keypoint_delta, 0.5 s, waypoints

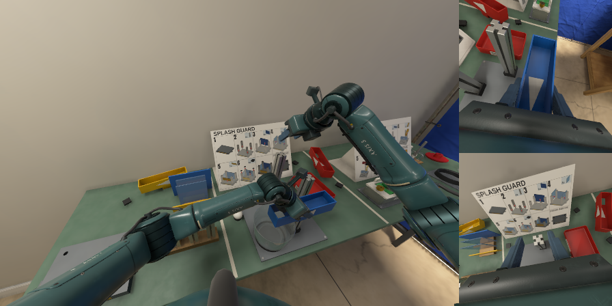R 208 263 464, -17 77 62, 96 0 27, 48. L 252 458 319, 69 70 20, 28 0 -96, 54. Base. Camera 606, 0 58 81, 100 0 0

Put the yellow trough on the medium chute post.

R500500500 L495491498505499485496500515 B500500500
